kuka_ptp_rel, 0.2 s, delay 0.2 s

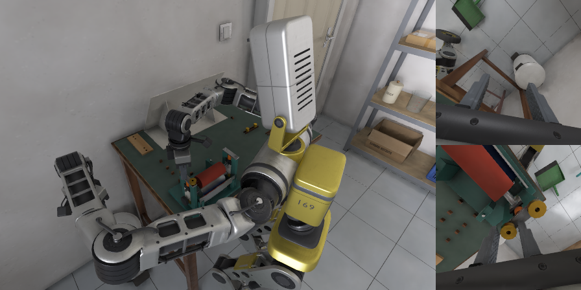R joints 102 -7 -83 87 102 -96 -128, 331 120 183, 0 0 -100, -69 73 0, 31. L joints 111 60 -109 85 -80 90 -55, 481 371 141, 1 0 -100, 98 20 1, 60. Torso joints 338. Base. Camera -56 574 805, 37 -66 -65, -86 -50 2

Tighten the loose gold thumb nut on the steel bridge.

R: PTP_REL {A1 -0.06, A2 0.00, A3 0.08, A4 0.12, A5 -0.08, A6 -0.03, A7 -1.25}
R: GRIP(18.4)
